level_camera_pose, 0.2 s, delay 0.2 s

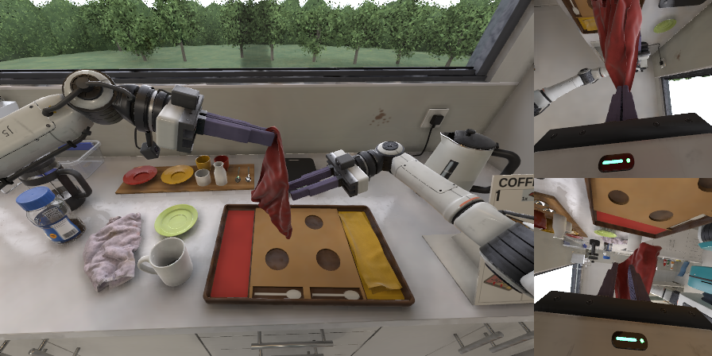R 69 362 397, -94 27 -21, 22 -1 -98, 25. L -2 180 341, 95 30 12, -13 0 99, 2. Base. Head -3 39. Camera 532, 0 63 78, 100 0 0
R517591349406527479522499402025 L500545335595530512487500599002 B500500500 E500500

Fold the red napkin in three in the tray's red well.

R520590349 L500545335595530512487500599000
